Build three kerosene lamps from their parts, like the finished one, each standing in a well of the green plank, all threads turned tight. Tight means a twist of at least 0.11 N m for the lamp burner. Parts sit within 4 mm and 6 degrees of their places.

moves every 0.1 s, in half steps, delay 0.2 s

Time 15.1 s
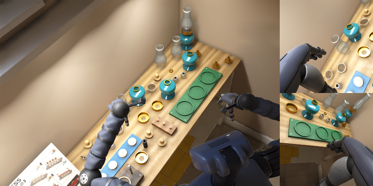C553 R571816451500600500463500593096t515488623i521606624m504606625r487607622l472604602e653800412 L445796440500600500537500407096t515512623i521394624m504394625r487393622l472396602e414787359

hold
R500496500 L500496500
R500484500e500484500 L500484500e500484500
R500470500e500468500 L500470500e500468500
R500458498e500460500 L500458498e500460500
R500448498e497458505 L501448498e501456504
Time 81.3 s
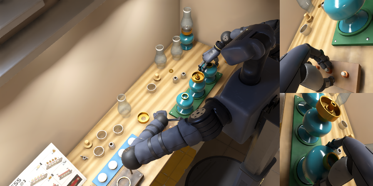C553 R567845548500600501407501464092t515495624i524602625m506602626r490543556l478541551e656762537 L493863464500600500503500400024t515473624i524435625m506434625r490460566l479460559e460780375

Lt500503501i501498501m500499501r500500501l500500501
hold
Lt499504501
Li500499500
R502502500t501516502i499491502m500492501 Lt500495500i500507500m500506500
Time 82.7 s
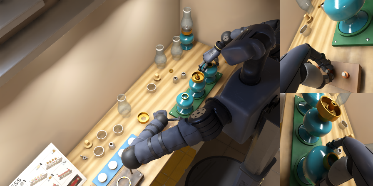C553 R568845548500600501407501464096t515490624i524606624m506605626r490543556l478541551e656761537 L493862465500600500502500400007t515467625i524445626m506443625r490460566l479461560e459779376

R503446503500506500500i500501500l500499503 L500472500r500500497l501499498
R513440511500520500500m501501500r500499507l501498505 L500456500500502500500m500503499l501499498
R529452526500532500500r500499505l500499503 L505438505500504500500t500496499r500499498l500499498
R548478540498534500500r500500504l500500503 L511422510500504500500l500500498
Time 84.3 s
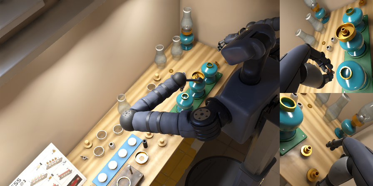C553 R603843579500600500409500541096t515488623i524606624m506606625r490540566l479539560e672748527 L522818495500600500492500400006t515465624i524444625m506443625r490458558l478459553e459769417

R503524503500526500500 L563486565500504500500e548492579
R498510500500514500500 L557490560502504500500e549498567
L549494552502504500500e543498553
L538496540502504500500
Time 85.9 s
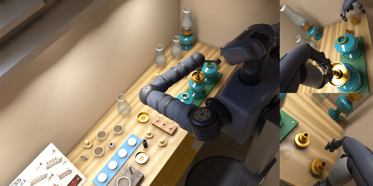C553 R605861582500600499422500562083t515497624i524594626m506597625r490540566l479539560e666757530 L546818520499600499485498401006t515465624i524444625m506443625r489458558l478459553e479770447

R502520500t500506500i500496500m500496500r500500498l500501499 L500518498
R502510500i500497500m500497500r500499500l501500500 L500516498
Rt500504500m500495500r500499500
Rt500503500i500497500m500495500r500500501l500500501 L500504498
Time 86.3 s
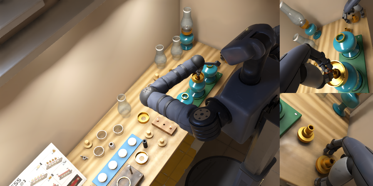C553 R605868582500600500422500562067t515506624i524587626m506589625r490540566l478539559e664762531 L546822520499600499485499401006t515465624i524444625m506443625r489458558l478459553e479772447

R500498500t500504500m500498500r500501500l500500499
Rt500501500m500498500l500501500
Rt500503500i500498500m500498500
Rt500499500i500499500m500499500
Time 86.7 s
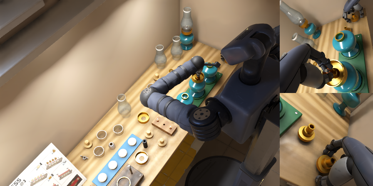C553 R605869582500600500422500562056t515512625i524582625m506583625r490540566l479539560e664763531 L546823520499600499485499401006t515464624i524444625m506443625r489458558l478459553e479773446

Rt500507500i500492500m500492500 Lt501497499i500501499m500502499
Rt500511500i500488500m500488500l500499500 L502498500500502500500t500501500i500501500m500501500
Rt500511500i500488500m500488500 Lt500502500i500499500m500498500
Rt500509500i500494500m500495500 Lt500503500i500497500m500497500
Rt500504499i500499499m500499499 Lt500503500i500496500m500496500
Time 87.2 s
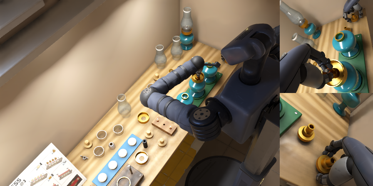C553 R605869583500600500422500562042t515518625i524575626m506575625r490541566l479539560e664763531 L546823520499600499485499401007t515465624i524444625m506442625r489458558l478459553e479773446

Rt501511497i499496498m500497498r500500498l500501498 Lt500507500i500490500m500492500r500500502l500500502
Rt502517496i499492498m500493497r500500497l501500497 L498490500t500515500i500483500m500485500
Rl501501497 L498476500t500522500i499480500m500478500r501503504l501503503
R500492500t501517497i499490499m500491498r500500497l501501497 L490468494500498502500t500526500i500474500m500475500r501502504l501502503e490478500
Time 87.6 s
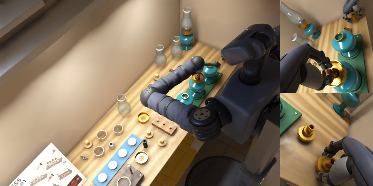C553 R605869582500600500422500562038t515519625i524573625m506573625r490541565l478539559e664763531 L547823520499600499484499401016t515469624i524439625m506438625r489458558l478459553e479773446

R500478500t501517496i499490498r500500497e503478503 L474466486t500521500i500478500m500479500r500501505l500500503e477474489
R500464498500494500500l500500498 L454476478t500513500l500499503e462480470
R497456497500484500500r500500497l500500498 L440490471500500498500r500500502l500500502
R496452493500474500500 L430500465r500500501
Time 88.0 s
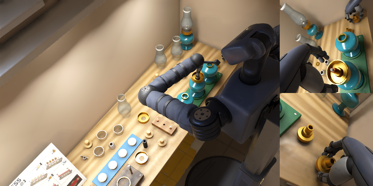C553 R606867583500600500422500562037t515520624i524572626m506572625r490541562l479540555e664761531 L544817519498600499485499401072t515497625i524410625m507410625r490460563l479461557e477769446

R488434491500468500500r500501497l500501498 L421504461
R480416484500464500500 L412508459l501500501
R471410474500462500500 L407512456e451490415
R463416464500462500500r499501498l500501498 L407516454e457486414
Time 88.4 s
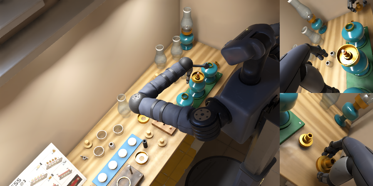C553 R604855581500600500412500547037t515520624i524571625m506572625r490541559l479540553e668756529 L529816512498600499485499401083t515503624i524404625m507404625r490460566l478461559e466767433

R453426458500462500500 L407518454
R445436451500464500500 L407522456
R440446446498464500500 L410526458500500498500
R437456443498462500500 L412530459
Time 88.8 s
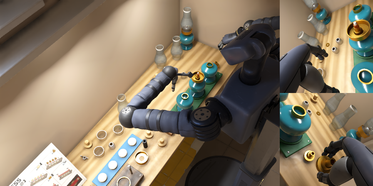C553 R596837574500600500402500520037t515520624i524571625m506572625r490542556l478542551e671748527 L508819502498600499485499401083t515503624i524404625m507404625r490460566l479461560e456765414

R432464440500462500500 L412536459
R432472438500464500500 L414540459e493494436
R435480441498464500500 L417548460e495494446
R445488449498462500500 L419554464502500500500e500500455
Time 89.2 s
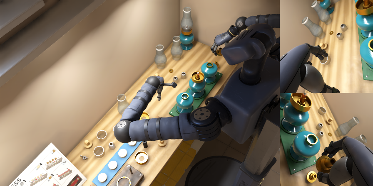C553 R582827561500600501400500491037t515520624i524571625m506572625r490542556l478542551e669750529 L488826493499600499485499401083t515503624i524404625m507404625r490460566l479461560e453765397

R456492461498462500500 L428564466e502506467
R469496472500462500500 L437572470e506516480
R484500483500444500500t503518496r500501500 L454574478e506522492
R495500495500418500500 L470570485
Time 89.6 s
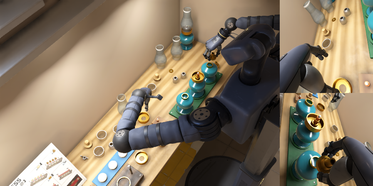C553 R570823550500600500407500463037t515520624i524571625m506572625r490542556l478542551e662757534 L470838485500600500485500401083t515503624i524404625m507404625r490460566l479461560e453764387

R498500500498406500500 L484558492
R498500500498404500500 L491544498
R500500500500404500500e418516528 L498526500
R500500500501402498500
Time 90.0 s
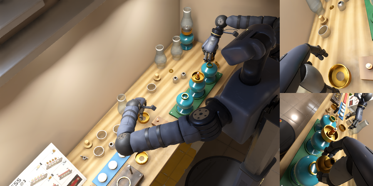C553 R568823548500600500442500419037t516520624i524571625m506572625r490543556l478542551e650764539 L463853481500600500485500401083t515503624i524404625m507404625r490460566l479461560e454770386

R500498500501402498500e419502521
R502500500500404498500
R500500500500404500500e436474517
R500500500500402500500t500518496e441444520
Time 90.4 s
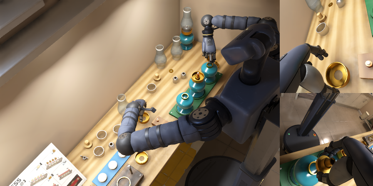C553 R567823548500600500513500401037t516520624i524571625m506572625r490543556l478542551e632767544 L462857481500600500485500401083t515503624i524404625m507404625r490460566l479461560e455771387

R500498500502402500500e447428519
R500500500502406500500e454434513 L500500498
R502498500500438498500e475456506
R502500500500478498500
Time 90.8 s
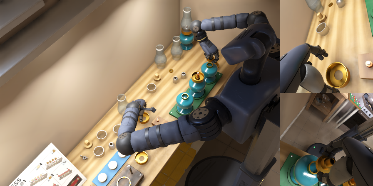C553 R567823548499600500577500436037t516520624i524571625m506572625r490543556l478542551e619757548 L462857481500600500485500401083t515503624i524404625m507404625r490460566l479461560e455771387

hold
hold
R503514503498500500500
R501528504
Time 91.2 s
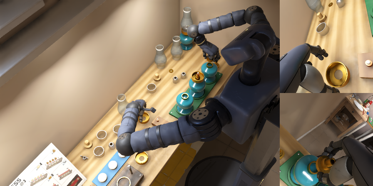C553 R567823548500600500592500460037t515520624i524571625m506572625r490543556l478542551e616751549 L462856481500600500485500401083t515503624i524404625m507404625r490460566l479461560e455771387

R500534502
R500534500
R500528502
R500522500
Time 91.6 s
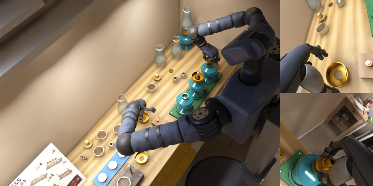C553 R568829549500600499592499460037t515520624i524571625m506572625r490543556l478542551e615754549 L462856481500600500485500401083t515503624i524404625m507404625r490460566l479461560e455771387

R501516498
R500512500
R500508500
hold
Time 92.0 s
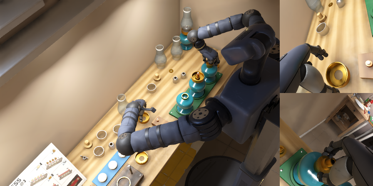C553 R568834549500600499592500460037t515520624i524571625m506572625r490543556l478542551e614756548 L462856481500600500485500401083t515503624i524404625m507404625r490460566l479461560e455771387

Rt503517496
hold
R500504500498508500500
R500504500500544500500
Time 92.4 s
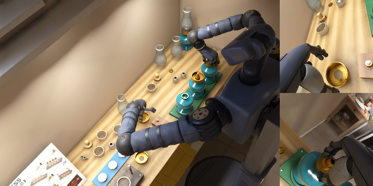C553 R568834549500600499592500460037t515520624i524571625m506572625r490543556l478542551e614757548 L462856481500600500485500401083t515503624i524404625m507404625r490460566l479461560e455771387

R500504500500584500500e524508498
R502504501500602500500
R502506501500606500500
R500504502500608500500e561500496
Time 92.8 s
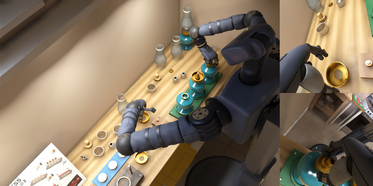C553 R568834549500600499567499426037t516520624i524571625m506572625r490543556l478542551e616758548 L462856481500600500485500401083t515503624i524404625m507404625r490460566l479461560e455771387

R500504502500608500500
R502504501500606500500
R502504501500606500500t501517497
R502504501500606500500e587486475
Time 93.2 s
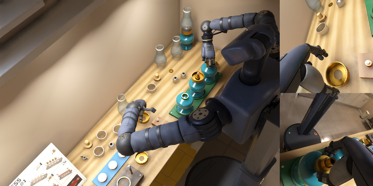C553 R567834549500600500493500400037t516520624i524571625m506572625r490543556l478542551e630758547 L462857481500600500485500401083t515503624i524404625m507404625r490460566l479461560e455771387

R502504501500606500500
R502504501500604500500
R503504503500598500500
R503504503500582500500
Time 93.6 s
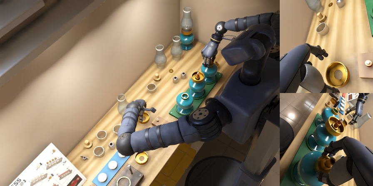C553 R567834549501600500424500435037t516520624i524571625m506572625r490543556l478542551e648755542 L462856481500600500485500401083t515503624i524404625m507404625r490460566l479461560e455771387

R502504501500564500500
R502504501500556500500
R503504503500554500500
R504504501498552500500
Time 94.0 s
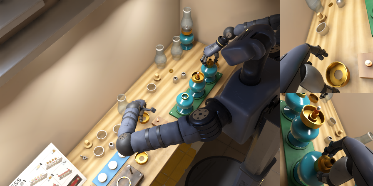C553 R567834549501600499401500487037t516520624i524572625m506572625r490543556l478542551e659752536 L462856481500600500485500401083t515503624i524404625m507404625r490460566l479461560e455771387

R504504499498552500500
R502504501500552498500
R502504501500552498500e503516495
R504504499500562498500
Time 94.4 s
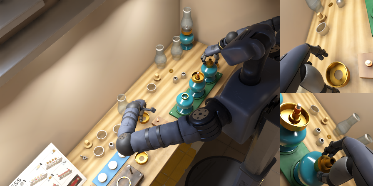C553 R567834549500600499403500526037t516520624i524572625m507572625r490543556l478542551e662752534 L462856481500600500485500401083t515503624i524404625m507404625r490460566l479461560e455771387

R504504501500574498500e490534500
R502504501501584498500
R502504501501594498500
R502504501500602500500
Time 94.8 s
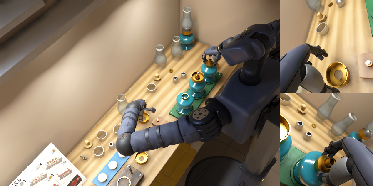C553 R567835549500600498428501569037t516520624i524572625m507572625r490543556l478542551e662756534 L462856481500600500485500401083t515503624i524404625m507404625r490460566l479461560e455771387

R502502501500606498500
R502502500500596498500e417550522
R502502500501558498500t500518496i498491498
R502502500
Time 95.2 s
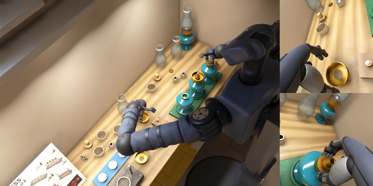C553 R567835549499600498495502600037t516520624i524571625m507572625r490543556l478542551e650768538 L462856481500600500485500401083t515503624i524404625m507404625r490460566l479461560e455771387

R504502499500504498500
hold
hold
R500500500t500512498i499494499m500494498
